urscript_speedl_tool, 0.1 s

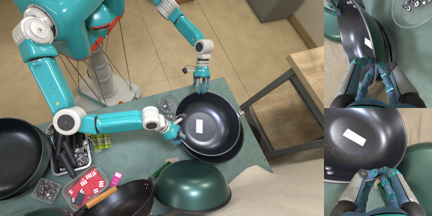R 196 817 191, 70 69 -17, -33 10 -94, 0, tips 0 -5 122, 7 0 122, 0 8 122, -12 0 122. L 305 816 433, 8 67 -74, -76 52 39, 3, tips 0 3 121, 15 0 122, 0 -13 122, -7 0 123. Camera 987, 12 92 37, 99 -13 0

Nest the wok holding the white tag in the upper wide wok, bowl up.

speedl(in_tool([0.000, 0.000, 0.000, 0.00, 0.00, 0.00]), a=5) # right
rq_move(255) # right
set_thumb([0.000, 0.000, 0.000]) # right
set_index([0.000, 0.000, 0.000]) # right
set_middle([0.000, 0.000, 0.000]) # right
set_ring([0.000, 0.000, 0.000]) # right
speedl(in_tool([0.000, -0.002, -0.010, 0.00, 0.00, 0.00]), a=5) # left
rq_move(255) # left
set_thumb([0.000, 0.085, 0.055]) # left
set_index([0.106, 0.000, 0.060]) # left
set_middle([0.005, -0.110, 0.070]) # left
set_ring([-0.120, 0.000, 0.085]) # left
